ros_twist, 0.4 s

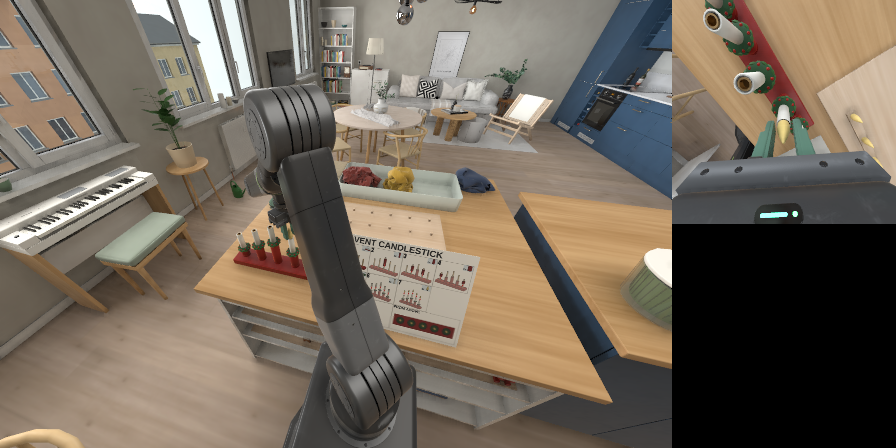R 448 336 206, 0 0 -100, 89 -45 0, 24. Base. Head 15 40. Camera -87 24 755, 74 19 -64, 25 -97 0

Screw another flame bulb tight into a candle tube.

twist: {linear: {x: 0.000, y: 0.002, z: 0.000}, angular: {x: 0.00, y: 0.00, z: 1.94}}
gripper: {position: 0.024}
cmd_vel: {linear: {x: 0.000, y: 0.000}, angular: {z: 0.000}}
head: {pan: 0.00, tilt: 0.00}
